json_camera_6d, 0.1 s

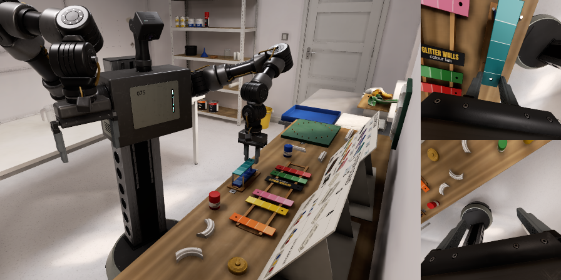R -284 23 675, 0 92 40, -77 25 -58, 110. L 173 82 1189, 0 92 39, -84 -21 51, 35. Base. Camera 622, 0 -92 -40
{"right": {"position": [-0.284, 0.023, 0.675], "rotation": [0.634, 0.306, -0.711, -0.774, 0.254, -0.580], "gripper": 0.110}, "left": {"position": [0.173, 0.082, 1.189], "rotation": [-0.550, 0.331, -0.767, -0.835, -0.213, 0.507], "gripper": 0.035}, "base": [0.000, 0.000, 0.000]}

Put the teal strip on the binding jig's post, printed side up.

{"right": {"position": [-0.284, 0.023, 0.675], "rotation": [0.634, 0.306, -0.711, -0.774, 0.254, -0.581], "gripper": 0.110}, "left": {"position": [0.174, 0.086, 1.192], "rotation": [-0.549, 0.331, -0.767, -0.836, -0.213, 0.506], "gripper": 0.022}, "base": [0.000, 0.000, 0.000]}
